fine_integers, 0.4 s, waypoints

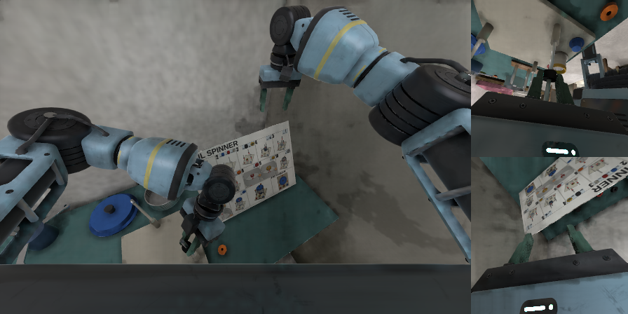R 621 -127 362, 0 0 -100, -12 99 0, 68. L 254 126 168, -42 44 -79, -73 -68 0, 24. Base. Camera 145 0 634, 67 0 -74, 0 -100 0
62126,-12737,36182,-1926,31349,13,6769,25395,12631,16795,-25274,10942,8579,2439,0,0,0

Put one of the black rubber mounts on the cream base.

62125,-12755,36109,-1927,31355,14,6769,25521,12665,10832,-25303,10956,8526,43,-27,7,1
